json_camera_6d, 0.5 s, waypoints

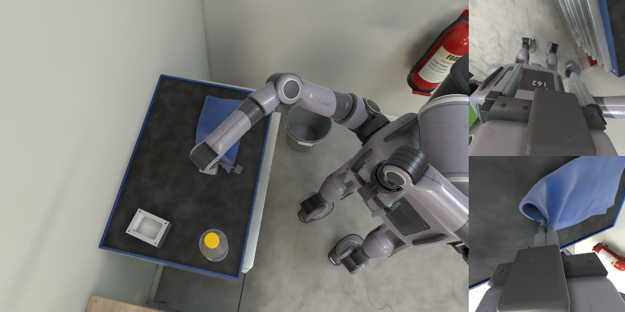R -61 9 1063, 9 4 100, 20 -98 2, 6. L 320 96 799, 0 37 93, -54 -78 31, 94. Camera 1070, 0 -37 -93
{"right": {"position": [-0.061, 0.009, 1.063], "rotation": [-0.977, -0.193, 0.095, 0.195, -0.981, 0.018], "gripper": 0.006}, "left": {"position": [0.320, 0.096, 0.799], "rotation": [-0.840, 0.503, -0.202, -0.542, -0.780, 0.311], "gripper": 0.094}}

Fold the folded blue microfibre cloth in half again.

{"right": {"position": [-0.077, 0.045, 1.081], "rotation": [-0.978, -0.187, 0.094, 0.196, -0.975, 0.101], "gripper": 0.000}, "left": {"position": [0.320, 0.096, 0.799], "rotation": [-0.840, 0.504, -0.201, -0.542, -0.781, 0.311], "gripper": 0.094}}
